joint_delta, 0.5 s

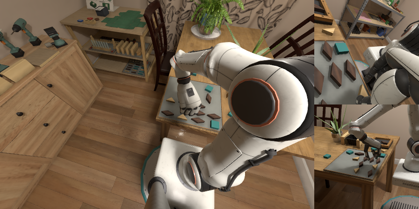R joints -25 7 119 -45 111 134, 366 80 88, 0 -2 -100, -78 -62 1, 23, tips 21 35 176, 21 98 178, 9 62 106, -14 57 94, -30 56 85. Torso joints 377. Base. Camera 7 175 668, 50 14 -85, 27 -96 0

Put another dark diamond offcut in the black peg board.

R416582400628526659501t500500501i500500500m500500499r500500499l500500500 B500500500
